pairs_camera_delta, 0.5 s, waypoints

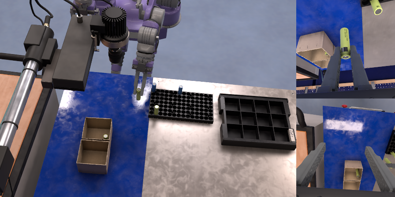R -249 -279 1498, -5 61 79, 100 9 -1, 80. L -40 -26 1542, -16 94 30, 98 20 -9, 17. Camera 1368, 5 -61 -79

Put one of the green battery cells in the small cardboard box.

R: position x=+0 y=+0 z=+0 | L: position x=-152 y=+103 z=-86 rotation rx=-0.3 ry=-0.1 rz=+0.2 grip=-9
